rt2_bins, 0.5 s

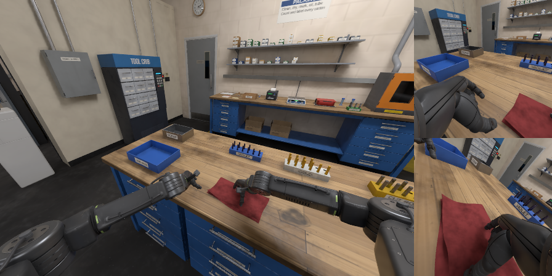R 542 -284 891, 3 17 -99, 99 -13 0, 58, tips 13 -8 103, 13 89 104, 5 37 63, -8 34 55, -18 33 49. L 600 -104 964, 12 -62 -78, -98 -18 -1, 29, tips 13 -11 105, 13 -68 105, 5 -36 62, -8 -34 55, -18 -33 50. Camera 141 -25 1432, 86 -23 -46, -26 -97 0

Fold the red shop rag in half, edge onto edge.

0 133 141 128 129 127 63 76 129 128 128 128 128 128 128 128 128 128 128 128 128 128 128 128 128 128 128 128 128 162 128 128 128 128 128 128 128 128 128 128 128 128 128 128 128
